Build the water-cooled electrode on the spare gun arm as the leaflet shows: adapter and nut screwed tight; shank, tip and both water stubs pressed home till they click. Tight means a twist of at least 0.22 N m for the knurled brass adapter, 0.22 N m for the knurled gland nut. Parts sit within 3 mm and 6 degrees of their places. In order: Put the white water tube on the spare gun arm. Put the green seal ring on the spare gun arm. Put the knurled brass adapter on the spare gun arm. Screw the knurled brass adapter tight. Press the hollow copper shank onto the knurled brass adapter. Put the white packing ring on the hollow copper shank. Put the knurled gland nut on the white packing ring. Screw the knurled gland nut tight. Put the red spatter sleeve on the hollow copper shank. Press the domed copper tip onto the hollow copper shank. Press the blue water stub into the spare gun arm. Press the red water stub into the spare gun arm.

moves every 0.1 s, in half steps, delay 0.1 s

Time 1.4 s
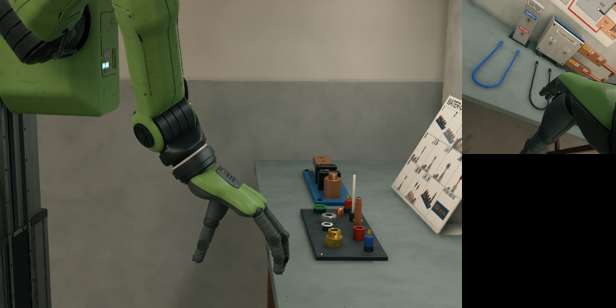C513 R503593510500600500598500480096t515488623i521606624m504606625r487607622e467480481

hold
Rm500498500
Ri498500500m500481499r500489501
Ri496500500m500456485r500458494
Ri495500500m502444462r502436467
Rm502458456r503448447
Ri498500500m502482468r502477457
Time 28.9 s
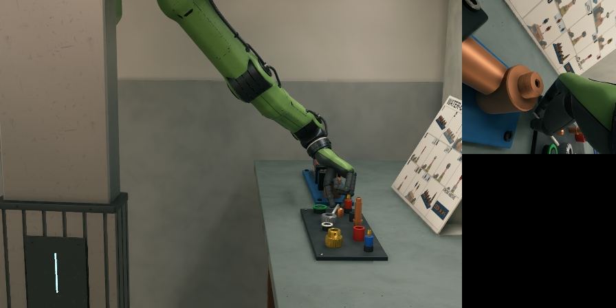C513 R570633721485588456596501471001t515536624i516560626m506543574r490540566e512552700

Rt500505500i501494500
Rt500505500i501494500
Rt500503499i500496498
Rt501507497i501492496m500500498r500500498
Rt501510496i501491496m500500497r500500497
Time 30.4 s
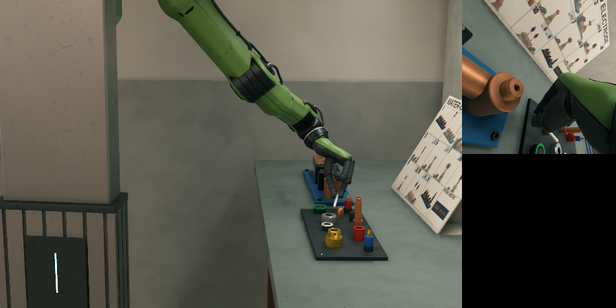C513 R569624721492588454596494471000t515539625i517555627m507544565r490541557e513551694

R498440501497500488500
R498440501497500488500m500501499r500501499
R498446501496502491500
R497456499497502493500
R500470500498500495500
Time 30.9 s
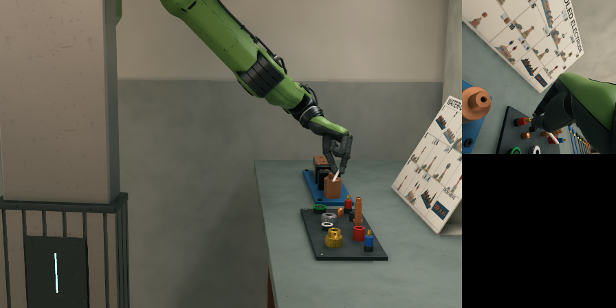C513 R569609721500587451594483471000t515539625i516555626m507544563r490543556e518547687

R500484500498500496500
R499492498
hold
R500500500
hold
hold
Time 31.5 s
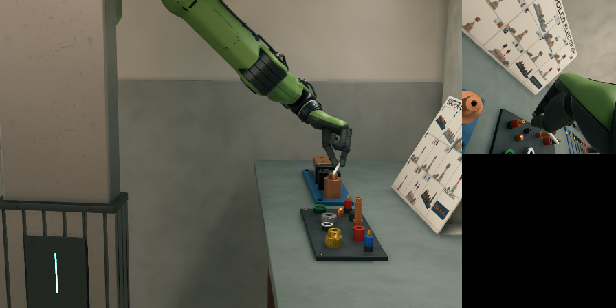C513 R569606721503587450594481471000t515539625i516555626m507545563r490543556e519546686

B500500493
B500500481
R499500498 B500500467
B500500454
R501500497 B500500444
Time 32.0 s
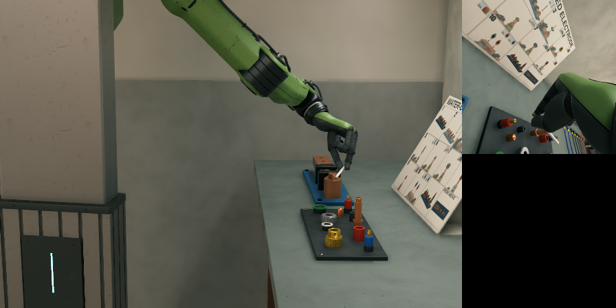C513 R572606710499587450592481465000t515539625i516555626m507545563r490543556e519546680

R501500497 B500500435
B500500429
R499500498 B500500425
B500500425
B500500426
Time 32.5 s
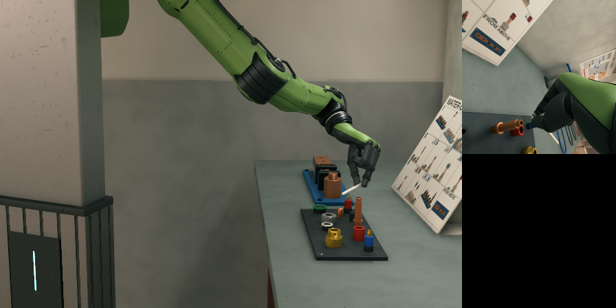C513 R575606669486587452580481443000t515539625i516555626m507545563r490543556e517546655

B500500430
B500500436
B500500445
B500500456
R499498503 B500500469
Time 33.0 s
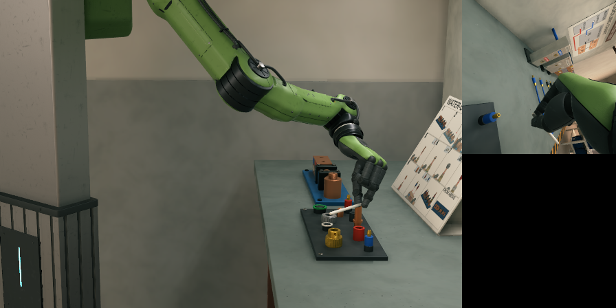C513 R568606631475587457564481426000t515539625i516555626m507545563r490543556e508546630

B500500482
R502498504
hold
hold
hold
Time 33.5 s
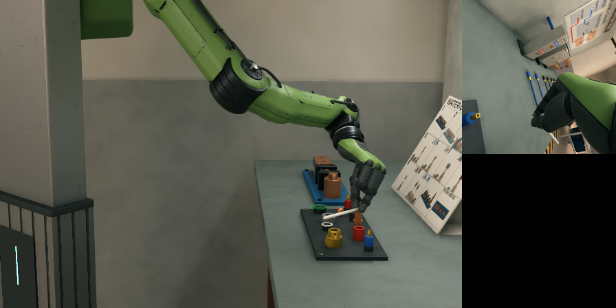C513 R566606624473587458560481423000t515539625i516555626m507545563r490543556e504546624

Rt503511497
hold
hold
R502494523505500496500
R506488548509500491500
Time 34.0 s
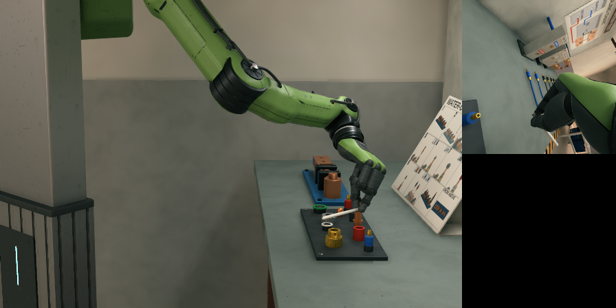C513 R566606624474587458560481423000t515539625i516555626m507545563r490543556e504546624

R507482569515500489500
R507476584519498485500
R506474592522498481500
R507472593525498482500
R504472592527498481500
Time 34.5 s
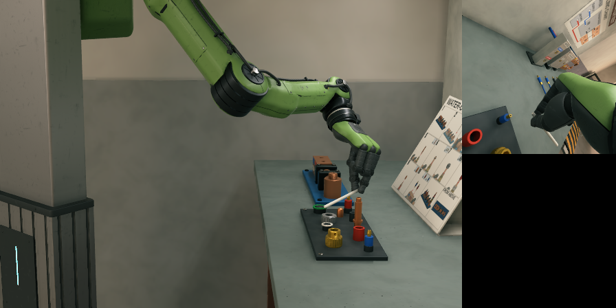C513 R569601646487596473559486421000t515539625i516555626m507545563r490543556e505548628

R502472593529496481500
R502472591529494481500
R501472590530494480500
R498474589532492479500
R496476585533490481500
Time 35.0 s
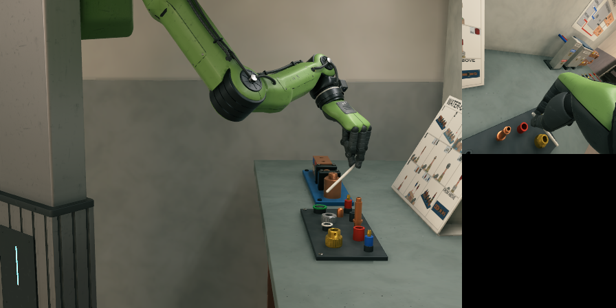C513 R571593671507600499561495421000t515539625i516555626m507545563r490543556e504551634

R494478584533488481500
R494478584535486480500
R493480582536484482500
R492482580536480482500
R492486580534478483500
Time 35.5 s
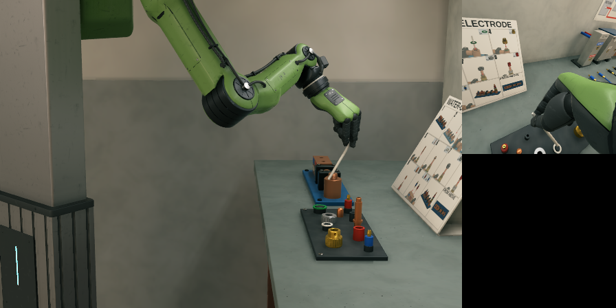C513 R571587692521593529569506428000t515539625i516555626m507545563r490543556e500555636

R491488578535476484500
R492490580534474483500
R494492579532472483500
R493496578530472484500
R493500578529472482500
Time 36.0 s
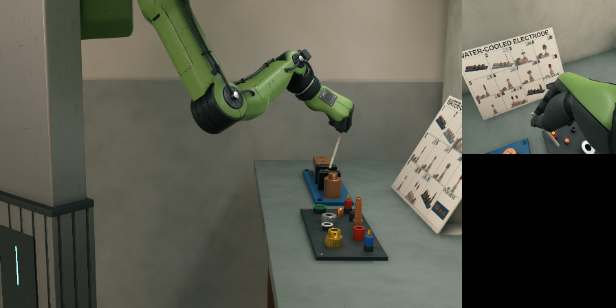C513 R569583715524576560585513449000t515539625i516555626m507545563r490543556e495559638

R497508576529472482500
R498516573527474481500
R499524566523480483500t501512496
R499530557518484487500
R497528543513488490500
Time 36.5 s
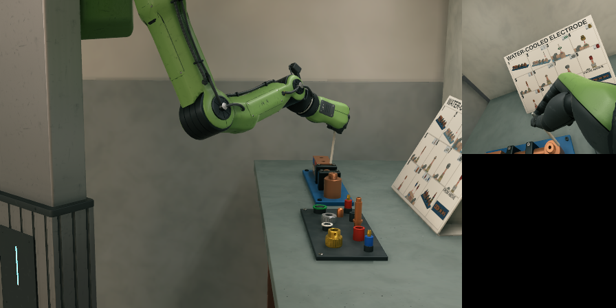C513 R569585737518553583597507475000t515539625i516555626m507545563r490543556e488564646

R498520529509492491500
R500510515
hold
R500502500
hold
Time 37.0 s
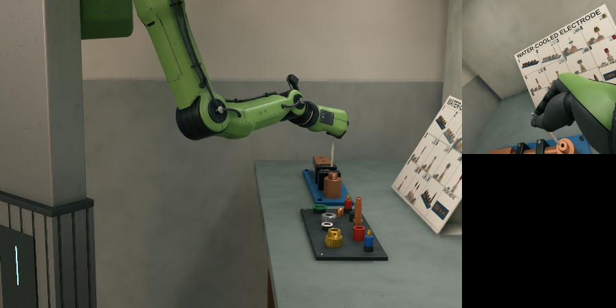C513 R568588743516547587598503480000t515539625i516555626m507545563r490543556e486566652

R499502498502500499500
R500506496505498498500
R502514490507498497500
R503516492505498498500
R503514497
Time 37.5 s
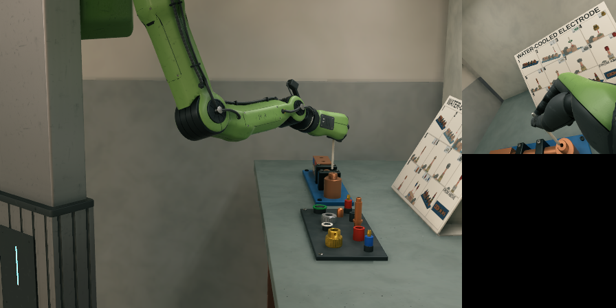C513 R569590742516544588598502481000t515539625i516555626m507545563r490543556e486566651

R502508499
hold
hold
hold
R500504500
R501506502
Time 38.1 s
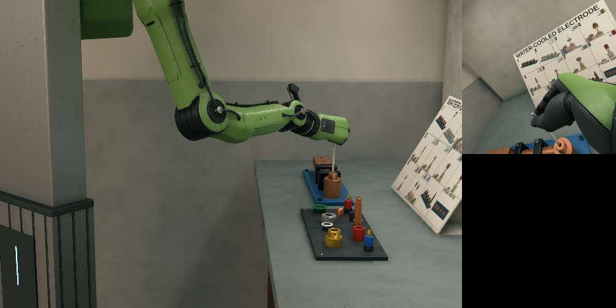C513 R569592741516543589598502482000t515539625i516555626m507545563r490543556e486566651

R501508502
R501508502
hold
R498502501499500498500
hold
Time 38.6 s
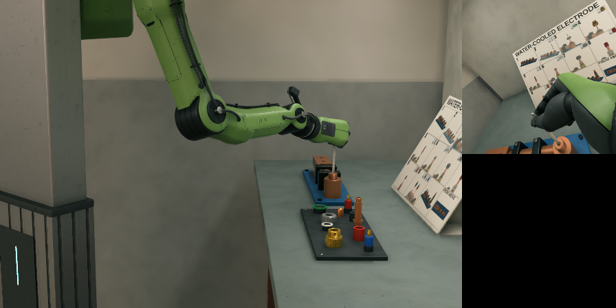C513 R569594742516543589598502482000t515539625i516555626m507545563r490543556e486566652

R500502500500500500500
R500500500
R500500500
R500512500
R500524500t501509497i501491497
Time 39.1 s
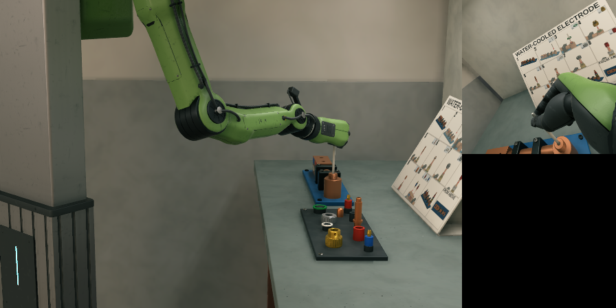C513 R569594742516543589598502482000t515539625i516555626m507545563r490543556e486566652

R498528501t500503499i500497499
R500526500t500499500i500501500
R500516500t500498500i500502500
R500504500500500500500t500497500i499503500
Rt500496500i499504500
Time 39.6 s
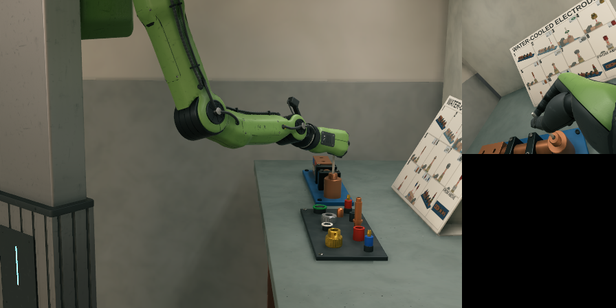C513 R569600742515543589598502482000t515537625i516556627m507545563r490543556e485566654

Rt501490499i499511499m500500502r500498504
Rt500491499m500499507r500499505
Ri499507499m500499505r500499505
Rt500498500i500502500m500498505r500499506
R499498498499500498500m500499504r500499505
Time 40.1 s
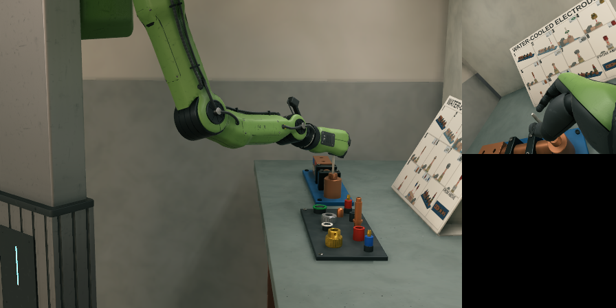C513 R569600742515543589598502482013t515527624i515567625m507544568r490542561e485566654

R495490480492498497500i500499500r500499504
R493482459485498496500
R486500439475498498500m500501502
R479524428467500504500t500497500i500502500
R475540426462502508500t500488500i500511500
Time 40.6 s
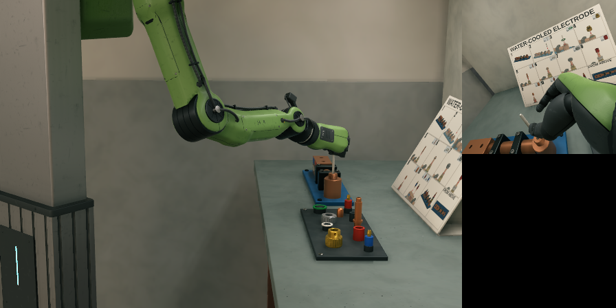C513 R567600731515556582599498484012t515527624i515567626m507543573r490540566e485565645

R475546426462502508500t500487500i500512500m499501501
R475548426461500506500
R475548426461498506500t500496500
R477546429465496505500
R480542437469496505500
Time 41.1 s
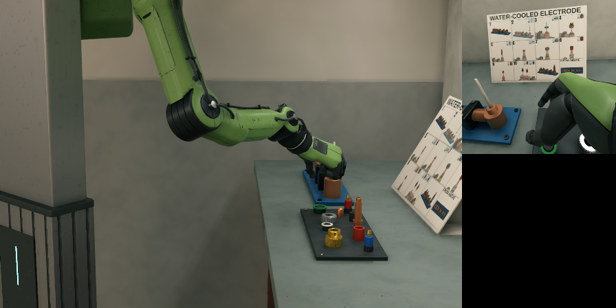C513 R560612712510579560599500484032t515515624i515579626m506544574r490540566e483562632

R486534449474496505500
R490526463480498505500
R495514480
R499504494496500500500
hold
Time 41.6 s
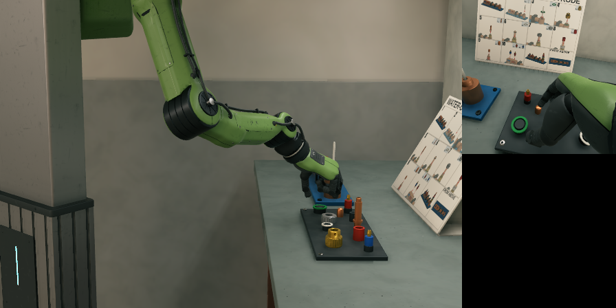C513 R557621699506590543599500486032t515514625i515579626m506544574r490540566e481560628

R500500500500500500500
hold
R499502503
R499506518500496500500
R499514536500494500500
R499526542500492500500
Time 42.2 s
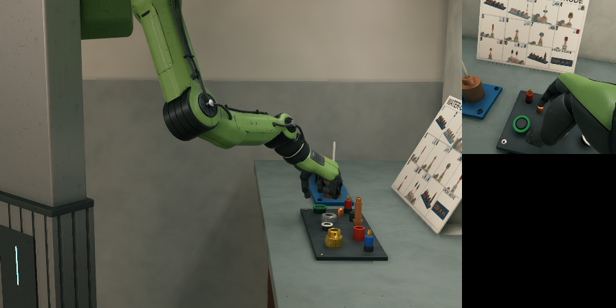C513 R557621700505590542599500487032t515514625i515579626m506544574r490540566e481561629

R500536535500492500500t500505500i500496500
R500536520500494500500t500507500i500495500
R499530507500496500500i500494500
R500518500t500505500i500494500
Rt500504500i500494500
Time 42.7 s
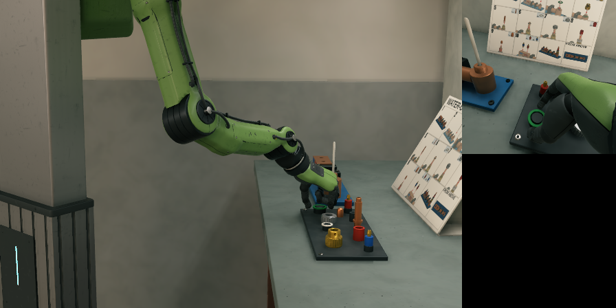C513 R556630708503591542600500493023t515521625i515574626m506544574r490540566e480565639

Rt500504500i500494500
Rt500504500i500494500
Rt500502499i500496499
Rt501508498i501491498m500500499r500500499
Rt501513496i501487496m500500497r500500497
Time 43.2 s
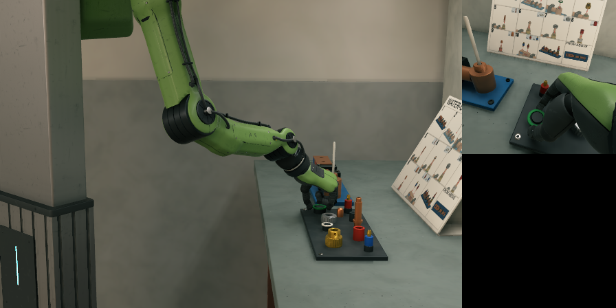C513 R557630708503591542600500493019t515523625i515569626m506544574r490540566e480565639

R500492500t501515496i501486496
R500484500500502500500t501515497i502485496m500500497r500500497
R502468504m500500497r500500497
R503454512500504500500m500500497
R511444530500504500500m500500497r500500497
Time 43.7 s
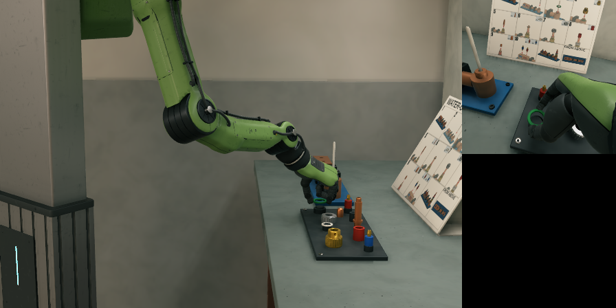C513 R557627708503591542600500492017t515524624i515568625m506544570r490540562e480564638

R519438546500504500500
R522436558500504500500m500500497r500501497
R523434562
R523434562m500500497r500501498
R524434557
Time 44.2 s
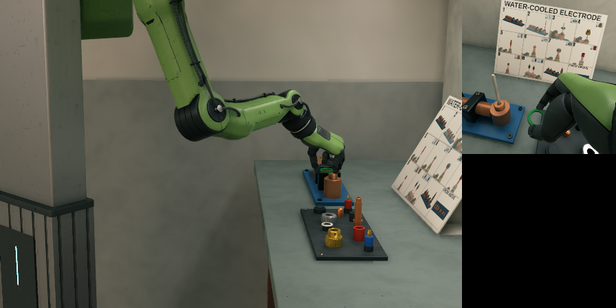C513 R563608721505590542599500489017t515524624i516568625m506544565r490541557e486565646

R522440554m500501498r500501499
R520446550
R515456539500498500500
R510468528
R505482515
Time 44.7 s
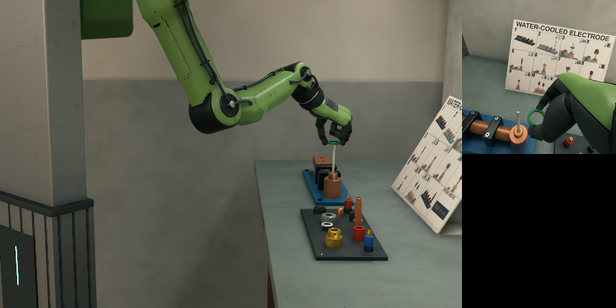C513 R568594734504591542599500489017t515524624i516568625m506545563r490542556e493564659

R502492505
hold
hold
R501504517501498502500
R504508533499494503500
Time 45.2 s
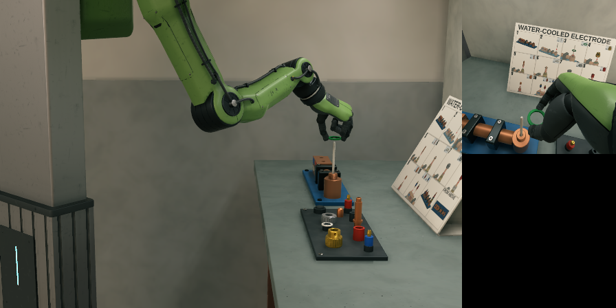C513 R569593735504591542599500490017t515524624i516568625m506545563r490542556e494563662

R504508538499494503500
R502508530500494500500
R500514515
R500524504500498500500
R500538500500498500500
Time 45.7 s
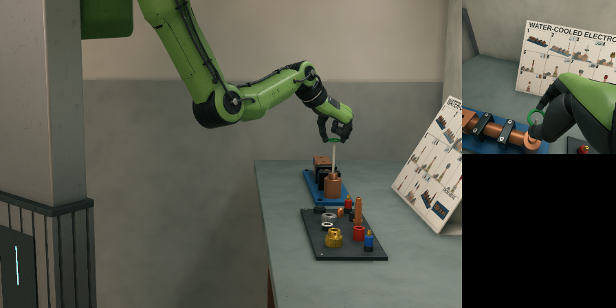C513 R569595743501591542600501494017t515524624i516568625m506545563r490542556e494563669

R500550500500496500500
R500560500500496500500
R500560500500496500500
R499554498500496500500
R501544497
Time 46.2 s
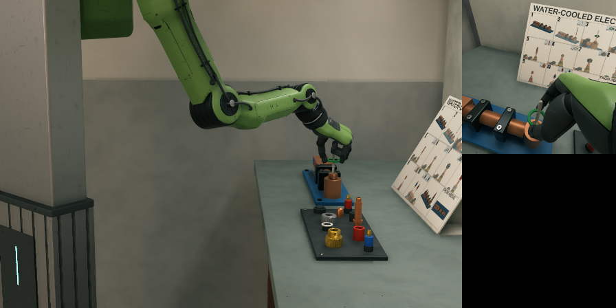C513 R569610743499591542600502498017t515524624i516568625m506545563r490542556e492564670

R502532499502498499500
R500524500
R500520500500498500500
R500518500
R500510500
